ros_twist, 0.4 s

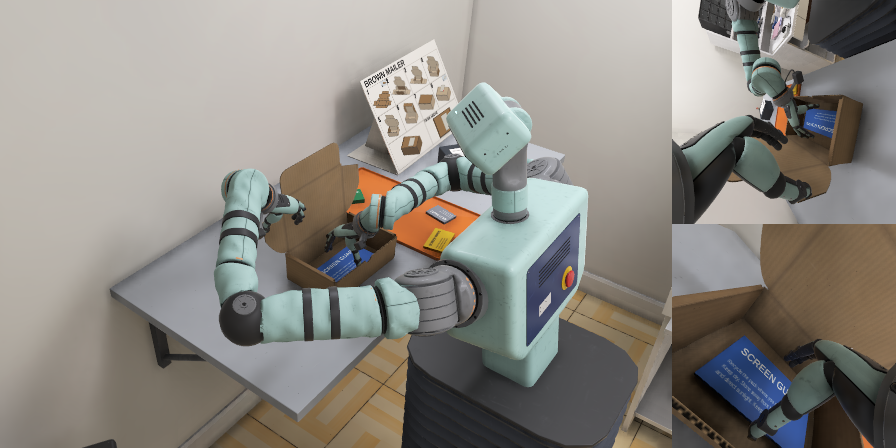R 473 -34 42, 2 0 -100, 100 -3 2, 81, tips 13 -10 103, 18 89 104, 4 90 105. L 514 134 216, 40 -20 -89, 39 92 -3, 57, tips 12 -4 104, 18 -74 105, 4 -74 105. Base. Camera -336 1014 1098, 50 -63 -59, -78 -62 0

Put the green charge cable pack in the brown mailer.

right_twist: {linear: {x: 0.037, y: -0.051, z: 0.157}, angular: {x: -0.01, y: 0.01, z: 0.19}}
right_gripper: {position: 0.081}
right_thumb: {thumb_x: 0.000, thumb_y: 0.000, thumb_z: 0.000}
right_index: {index_x: 0.000, index_y: 0.000, index_z: 0.000}
right_middle: {middle_x: 0.000, middle_y: 0.000, middle_z: 0.000}
left_twist: {linear: {x: 0.000, y: 0.001, z: 0.000}, angular: {x: 0.00, y: 0.00, z: 0.00}}
left_gripper: {position: 0.057}
left_thumb: {thumb_x: 0.000, thumb_y: 0.000, thumb_z: 0.000}
left_index: {index_x: 0.000, index_y: 0.000, index_z: 0.000}
left_middle: {middle_x: 0.000, middle_y: 0.000, middle_z: 0.000}
cmd_vel: {linear: {x: 0.000, y: 0.000}, angular: {z: 0.000}}
